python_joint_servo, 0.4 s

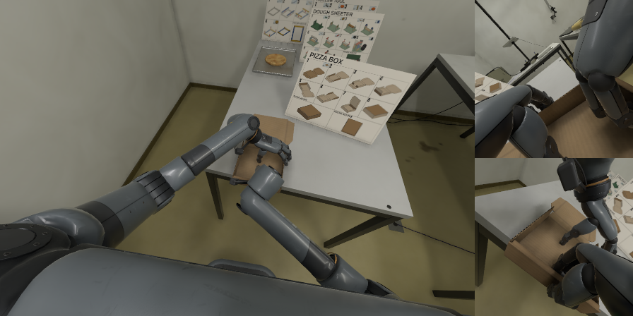R joints 6 16 -53 111 -12 -86 61, 434 -21 745, -10 1 -99, 99 -9 -10, 4, tips 17 44 122, 25 65 123, 6 66 123, -14 65 120. L joints 37 13 -37 74 74 -64 -58, 558 -72 749, 0 -22 -97, 2 97 -22, 96, tips 17 9 122, 28 -100 125, 6 -107 125, -18 -107 121. Torso joints 619. Base. Camera 118 11 1363, 57 9 -82, 15 -99 0
right.servo_j([0.106, 0.286, -0.920, 1.946, -0.215, -1.509, 1.070])
right.gripper.move(0.004)
right.move_thumb(0.017, 0.044, 0.122)
right.move_index(0.025, 0.065, 0.123)
right.move_middle(0.006, 0.066, 0.123)
right.move_ring(-0.014, 0.065, 0.120)
left.servo_j([0.650, 0.233, -0.643, 1.285, 1.288, -1.123, -1.021])
left.gripper.move(0.096)
left.move_thumb(0.017, 0.009, 0.122)
left.move_index(0.028, -0.100, 0.125)
left.move_middle(0.006, -0.107, 0.125)
left.move_ring(-0.018, -0.107, 0.121)
torso.move(0.619)
base.move(0.000, 0.000, 0.000)

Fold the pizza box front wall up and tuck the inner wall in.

right.servo_j([0.159, 0.249, -0.856, 1.890, -0.047, -1.595, 1.010])
right.gripper.move(0.000)
right.move_thumb(0.019, 0.061, 0.114)
right.move_index(0.024, 0.053, 0.120)
right.move_middle(0.006, 0.061, 0.121)
right.move_ring(-0.013, 0.061, 0.119)
left.servo_j([0.652, 0.229, -0.641, 1.258, 1.297, -1.123, -1.047])
left.gripper.move(0.081)
left.move_thumb(0.017, 0.008, 0.122)
left.move_index(0.028, -0.091, 0.126)
torso.move(0.617)
